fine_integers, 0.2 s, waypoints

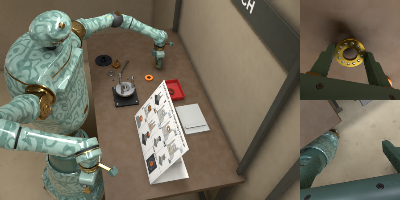R 330 -464 319, 0 0 -100, 0 -100 0, 110. L 466 544 38, 0 -1 -100, 33 -94 0, 53. Base. Camera 545 -916 1290, -5 67 -74, 99 13 5
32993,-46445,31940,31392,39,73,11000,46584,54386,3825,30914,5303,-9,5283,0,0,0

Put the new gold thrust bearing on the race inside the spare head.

32977,-46493,31931,31396,38,79,11000,45935,53044,7980,30893,5286,-59,4297,8,4,-4
